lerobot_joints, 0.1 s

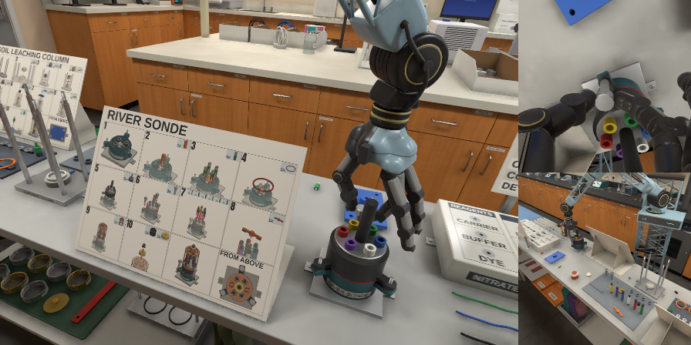R joints 37 52 -24 92 29 42 55, 496 -585 130, 0 0 -100, -63 -77 0, 19, tips 0 -22 175, 30 94 176, 0 20 178, -30 104 173. Torso joints 605. Base. Camera 3 -413 480, 86 6 -51, 11 -99 6
{"j1.pos": 36.8, "j2.pos": 52.0, "j3.pos": -24.2, "j4.pos": 91.9, "j5.pos": 28.7, "j6.pos": 42.4, "j7.pos": 55.1, "grip.pos": 12, "thumb_x.pos": 0.0, "thumb_y.pos": -21.9, "thumb_z.pos": 175.3, "index_x.pos": 30.3, "index_y.pos": 94.0, "index_z.pos": 176.0, "middle_x.pos": 0.0, "middle_y.pos": 19.9, "middle_z.pos": 177.6, "ring_x.pos": -30.3, "ring_y.pos": 103.6, "ring_z.pos": 172.5, "t1.pos": 605.1, "forward.pos": 0.0, "left.pos": 0.0, "turn_left.pos": 0.0}

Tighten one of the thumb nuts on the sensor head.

{"j1.pos": 36.8, "j2.pos": 51.9, "j3.pos": -24.2, "j4.pos": 91.9, "j5.pos": 28.7, "j6.pos": 42.4, "j7.pos": 55.0, "grip.pos": 3, "thumb_x.pos": 0.0, "thumb_y.pos": -20.9, "thumb_z.pos": 175.3, "index_x.pos": 30.3, "index_y.pos": 94.2, "index_z.pos": 175.9, "middle_x.pos": 0.0, "middle_y.pos": 18.9, "middle_z.pos": 177.6, "ring_x.pos": -30.3, "ring_y.pos": 102.5, "ring_z.pos": 172.7, "t1.pos": 605.1, "forward.pos": 0.1, "left.pos": 0.0, "turn_left.pos": 0.0}
